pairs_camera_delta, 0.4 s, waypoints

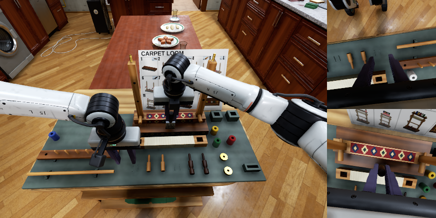R 30 34 622, -1 55 84, 100 -2 3, 19. L -129 174 523, 0 66 75, -100 2 -2, 42. Base. Head 0 49. Camera 613, 0 -66 -75

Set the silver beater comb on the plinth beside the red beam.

R: position x=+0 y=+5 z=+5 grip=-10 | L: position x=+0 y=+0 z=+0 | base forward=+0 left=+0 turn_left=+0.0
